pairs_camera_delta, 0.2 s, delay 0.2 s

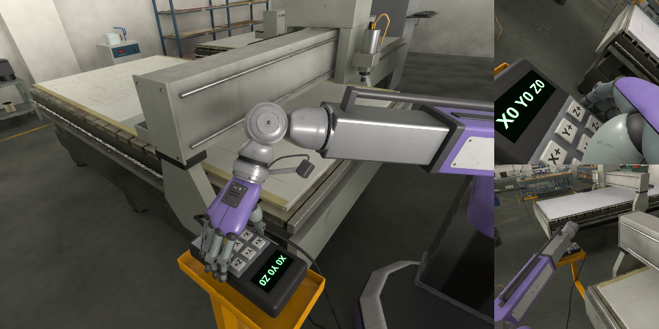R -10 157 470, 8 84 54, -60 47 -64, 93, tips 15 -8 123, 21 106 116, 4 104 123, -13 106 119, -28 99 100. Camera 548, -6 -83 -56

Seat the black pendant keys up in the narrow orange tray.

position x=+1 y=-2 z=+0 rotation rx=+0.0 ry=+0.0 rz=-0.1 grip=-10 thumb thumb_x=-6 thumb_y=+34 thumb_z=-2 index index_x=+0 index_y=-14 index_z=+3 middle middle_x=+1 middle_y=-22 middle_z=+1 ring ring_x=+1 ring_y=-16 ring_z=+4 little little_x=+0 little_y=+0 little_z=+0
